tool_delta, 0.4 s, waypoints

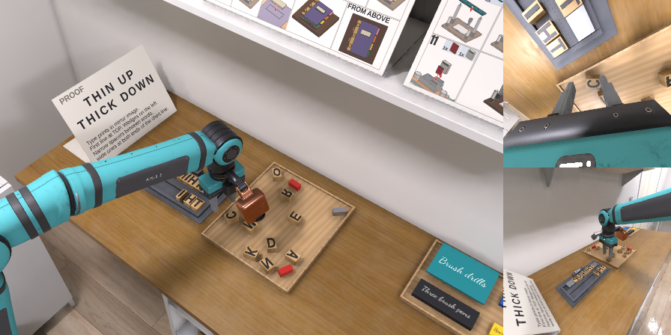R -70 1063 826, 0 100 0, 80 0 60, 45. Base. Camera 1137, 0 75 67, 100 -1 0

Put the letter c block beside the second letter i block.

R480510520501500523500 B500501500
